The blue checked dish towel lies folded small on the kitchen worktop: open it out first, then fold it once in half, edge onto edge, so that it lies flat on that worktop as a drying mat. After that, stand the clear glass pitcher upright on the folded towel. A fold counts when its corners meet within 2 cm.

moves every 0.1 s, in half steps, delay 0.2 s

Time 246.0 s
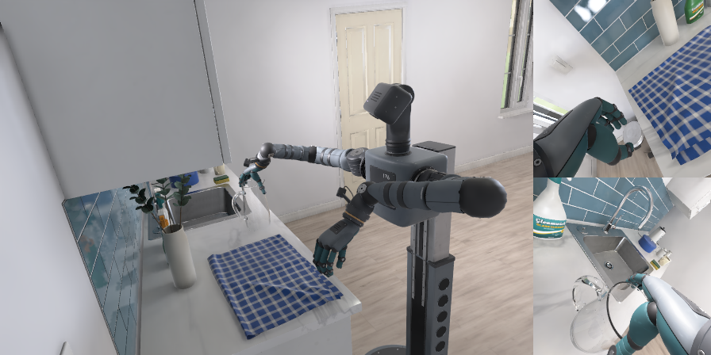C519 R465622578496600505429493570096t515474615i521617618m504617619r487618615l472614595e538595596 L524629435493600497593507535032t515477625i521430625m504430625r488429622l473427609e592569392

Ri500500499m500488503r500488503l500490506
R505504496i500501498m500488501r500488501l501491505
Ri500502498m500494500r500494500l501496502
Ri500500499m500495500r500494500l500497501
Rt500506503i500488505m500499500r500499500l500499500
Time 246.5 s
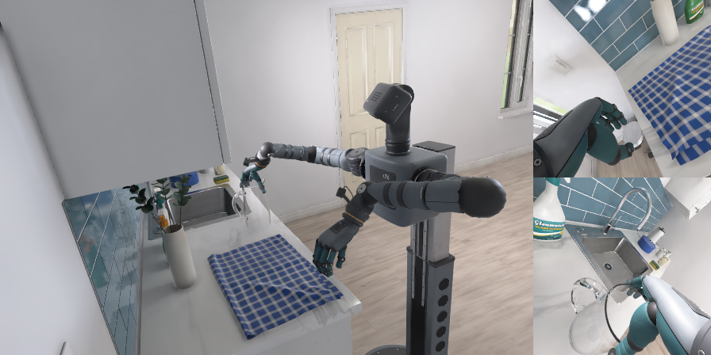C519 R464621579495600505429492570096t515469612i521614621m504599625r487599621l472598606e537595596 L524629435493600497593507535032t515477625i521430625m504430625r488429622l473427609e592569392

Rt500517509i500481507m500495501l500501500
Rt501529512i499475507m500491500
R506506497499500497500t502532512i499475507m500489500
Rm500488500
Ri499476506m500487500
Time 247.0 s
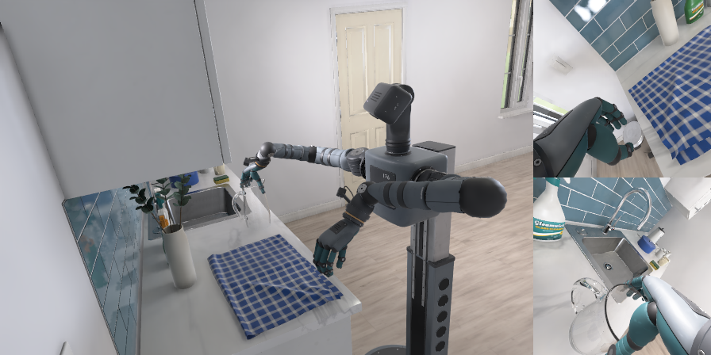C519 R464621579494600505429492570096t515476617i522609623m504597626r487597621l473597606e537595596 L524629435493600497593507535032t515477625i521430625m504430625r488429622l473427609e592569392

Rt501521506i498475506
Rm501486499
R504496497
R504478497i498474506m501485500
R503458495
R505440487499498502500t497516503i498474506
R511448467499494502500t496513502m501483499
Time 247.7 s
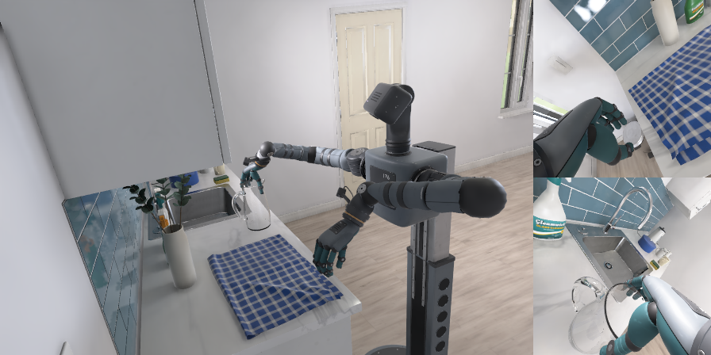C519 R464620578496600505429494570096t518485621i522609623m504598626r487597621l472597606e537595596 L524629435494600497593507535032t515477625i521430625m504430625r488429622l473427609e592570392

R513462441500490500500t495512502i498481504m501482499r501495501
R512480421500486500500
R511490415500486500500
R512494416500486500500t496512502r500499500e468490470
R514494417500484500500e472480472
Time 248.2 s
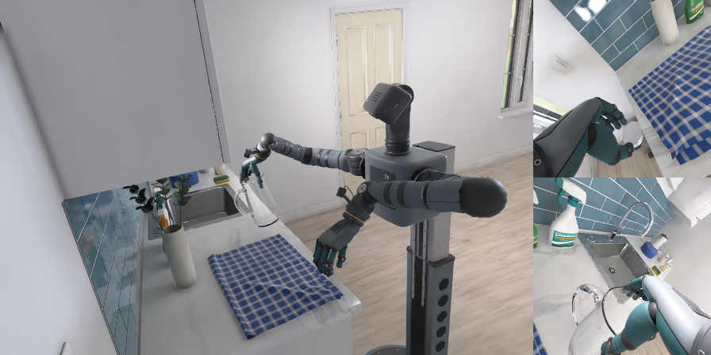C519 R466611567495600505424493565096t517489623i522603625m503597627r488596622l472597606e530595590 L524629435493600497593507535032t515477625i521430625m504430625r488429622l473427609e592570392

R516494418498484499500t495512501e473478470 Le496498503
R515494415498486499500e471480465
R513492414498486499500e472476463
R513494414499484497500e472470458
R514494417501486498500t497511502m502483499r501498501e475468457
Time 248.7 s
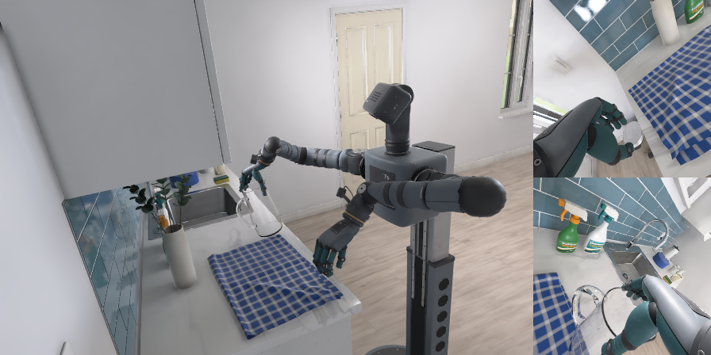C519 R468611544494600504416493554095t515489623i522602625m503596627r487596622l472597606e523591583 L524629435493600497593507535032t515477625i521430625m504430625r488429622l473427609e592569392

R514492417500486500500e475470453
R514492417498484499500r501496501e477470449
R513494414498484499500e481462450
R512494416500486500500e485458447
R514494417500486500500e488460442
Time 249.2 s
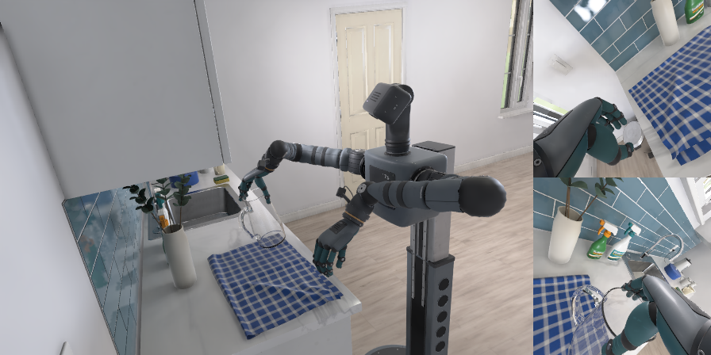C519 R471611521494600503409493541096t516488622i522602626m503596627r488595623l472597606e516583571 L524629434493600497593507535032t515477625i521430625m504430625r488429622l473427609e592569392

R515494420498486499500e490468443
R512494425498486499500e490480443
R510502442500488500500
R509518466
R505526487
